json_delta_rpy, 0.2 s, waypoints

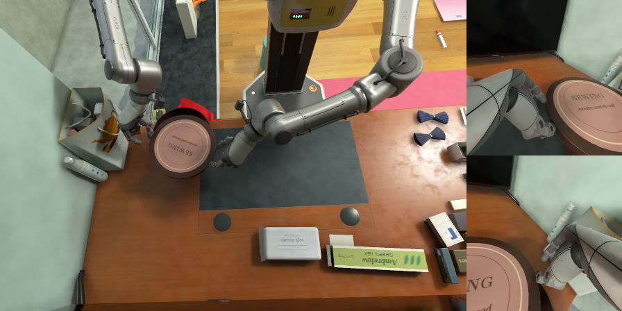R 515 -613 119, 22 6 -97, 50 -86 6, 12, tips 15 30 134, 16 71 135, 7 47 81, -10 44 71. L 588 -367 106, -19 -65 -73, -95 31 -4, 31, tips 13 -16 134, 16 -79 135, 7 -48 72, -11 -45 63. Camera 882 -266 856, -36 -5 -93, 3 100 -7

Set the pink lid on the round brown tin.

{"right": {"position": {"x": -23.6, "y": 4.2, "z": 1.2}, "rotation": {"roll": -0.5, "pitch": -0.4, "yaw": -2.5}, "grip": 0.27, "thumb": {"thumb_x": -2.1, "thumb_y": -14.9, "thumb_z": 1.0}, "index": {"index_x": 0.6, "index_y": 0.6, "index_z": 0.3}, "middle": {"middle_x": -0.6, "middle_y": 0.0, "middle_z": -0.7}, "ring": {"ring_x": -0.2, "ring_y": 0.0, "ring_z": 0.3}}, "left": {"position": {"x": -17.9, "y": -10.9, "z": -0.3}, "rotation": {"roll": -1.5, "pitch": -0.4, "yaw": -1.5}, "grip": 0.18, "thumb": {"thumb_x": 0.3, "thumb_y": -4.8, "thumb_z": -0.3}, "index": {"index_x": 0.0, "index_y": -1.8, "index_z": -0.5}, "middle": {"middle_x": 0.0, "middle_y": 1.0, "middle_z": 3.0}, "ring": {"ring_x": 0.0, "ring_y": 1.0, "ring_z": 3.0}}}
